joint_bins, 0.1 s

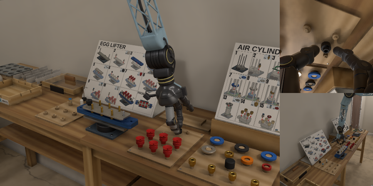R joints 8 85 -12 81 -10 7 -11, 724 -256 818, 10 -24 -96, 97 22 5, 30, tips 0 -28 176, 30 122 159, 0 26 178, -30 121 161. Torso joints 867. Base. Camera -279 -722 1381, 79 50 -36, 53 -85 -1

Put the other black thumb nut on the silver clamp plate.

128 129 128 127 128 128 128 52 128 128 128 128 129 128 128 128 128 128 128 128 128 128 128 128
